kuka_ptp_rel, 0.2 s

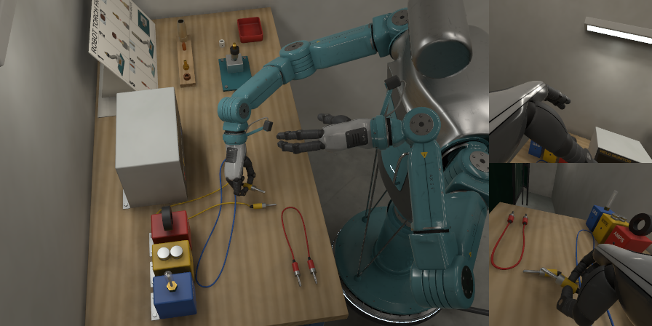R joints 77 13 -65 68 86 -65 -6, 550 41 31, -32 19 -93, 54 84 -1, 1, tips 19 35 106, 18 58 108, 6 45 63. L joints 111 60 -45 139 65 -91 123, 446 178 433, 59 -65 -47, -80 -56 -22, 96, tips 15 12 123, 21 -106 124, 4 -106 125. Torso joints 251. Base. Camera 617 845 1244, -4 -59 -80, -99 11 -3

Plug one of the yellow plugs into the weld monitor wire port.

R: PTP_REL {A1 0.45, A2 2.69, A3 -1.51, A4 3.16, A5 -1.72, A6 2.31, A7 11.68}
R: GRIP(0.0)
R: SET_thumb({thumb_x -1.1, thumb_y -0.8, thumb_z 0.1})
